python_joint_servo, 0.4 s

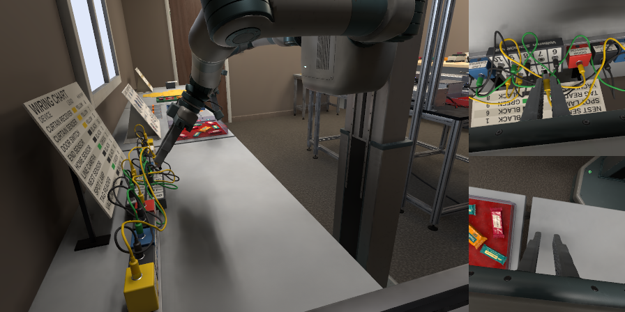R joints 92 86 -111 122 85 -82 36, 363 -496 128, -17 0 -99, 0 100 0, 24. L joints 94 20 -115 114 45 -74 109, 650 49 159, 60 1 -80, -2 100 -1, 13. Torso joints 798. Base. Camera 624 841 447, -22 -90 -36, -96 26 -6
right.servo_j([1.605, 1.507, -1.937, 2.138, 1.491, -1.427, 0.630])
right.gripper.move(0.024)
left.servo_j([1.635, 0.349, -2.013, 1.984, 0.784, -1.294, 1.899])
left.gripper.move(0.013)
torso.move(0.798)
base.move(0.000, 0.000, 0.000)

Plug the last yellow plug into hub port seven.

right.servo_j([1.606, 1.508, -1.937, 2.138, 1.492, -1.427, 0.630])
left.servo_j([1.478, 0.278, -2.116, 1.889, 0.386, -1.353, 2.058])
left.gripper.move(0.000)
